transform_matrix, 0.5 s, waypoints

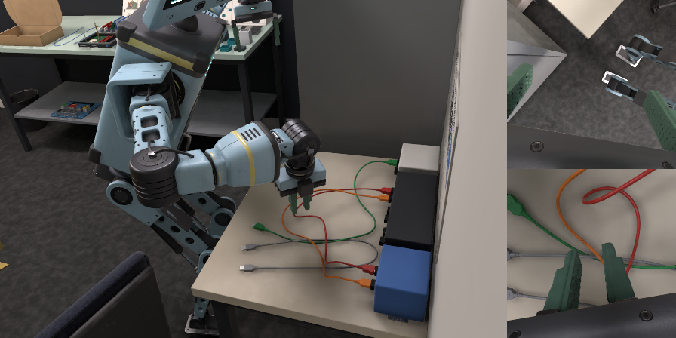R 431 -409 92, -5 13 -99, 92 38 0, 22. L 309 95 323, 9 -31 -95, -97 -26 0, 110. Base. Camera 483 -1288 819, -14 81 -56, 99 9 -11
right matrix: -0.378 0.925 -0.052 0.431 0.915 0.381 0.130 -0.409 0.140 0.002 -0.990 0.092; gripper: 0.022
left matrix: 0.247 -0.965 0.089 0.309 -0.912 -0.262 -0.315 0.095 0.327 -0.003 -0.945 0.323; gripper: 0.110
base: 0.000 0.000 0.000

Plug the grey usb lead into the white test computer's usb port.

right matrix: -0.877 0.465 -0.122 0.372 0.460 0.885 0.068 -0.434 0.139 0.003 -0.990 0.080
left matrix: 0.247 -0.965 0.089 0.309 -0.912 -0.262 -0.314 0.095 0.326 -0.003 -0.945 0.323
